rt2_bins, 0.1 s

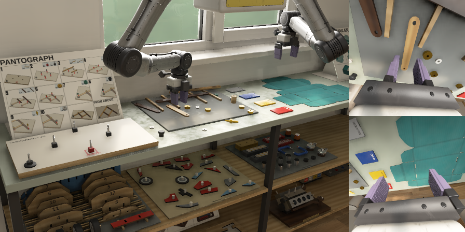R 165 -447 189, 0 0 -100, 0 -100 0, 94. L 147 160 60, -1 0 -100, 11 -99 0, 35. Base. Camera -1130 929 600, 80 -47 -38, -50 -87 2

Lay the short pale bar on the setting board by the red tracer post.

0 128 128 128 128 128 128 0 128 128 126 128 128 128 161 128 128 128
